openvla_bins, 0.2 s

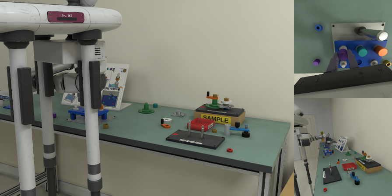R -354 10 1810, 0 98 22, 96 6 -28, 27. Base. Camera 500, 1 -98 -21

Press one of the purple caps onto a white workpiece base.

129 129 129 128 128 128 1 128 128 128
